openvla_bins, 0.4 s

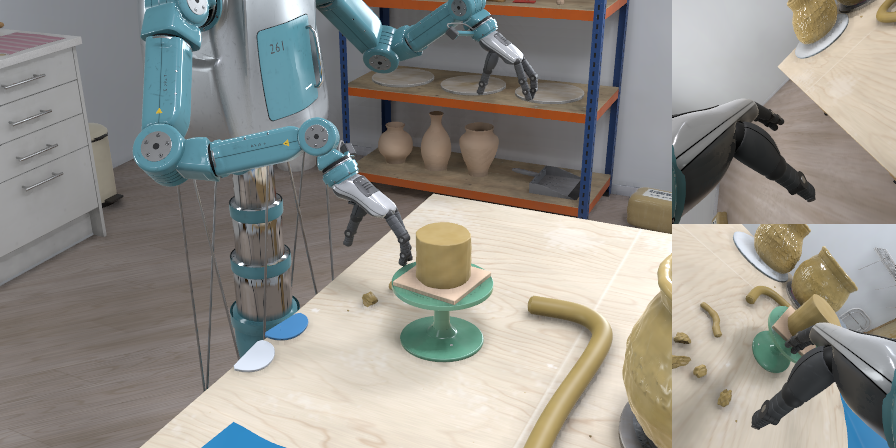R 72 44 1560, 5 91 41, 80 21 -56, 96, tips 15 -15 122, 21 108 123, 4 108 124. L 391 -305 2039, 4 91 41, -87 -17 46, 96, tips 15 12 123, 21 -106 124, 4 -106 125. Camera 1664, -4 -91 -41

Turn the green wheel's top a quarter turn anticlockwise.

96 82 131 128 128 128 255 128 128 128 128 128 128 128 129 128 128 128 128 128 128 128 255 128 128 128 128 128 128 128 128 128
